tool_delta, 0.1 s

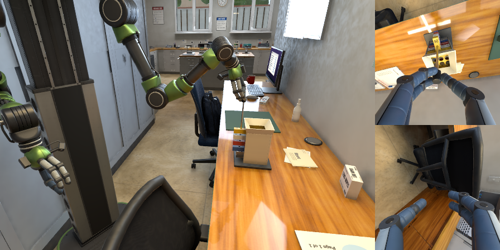R -396 433 511, 65 66 -39, 59 -75 -30, 42, tips 0 -30 145, 12 29 147, -12 29 147. L 244 278 908, 32 93 -16, 49 -2 87, 7, tips 0 14 145, 12 -8 147, -12 -13 147. Base. Camera 600, -1 41 91, 100 1 0

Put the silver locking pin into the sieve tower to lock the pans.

R500500500500500500501t500500501i500500500m500500500 L508499522500500500493t500486494i500501500m500519492 B500500500
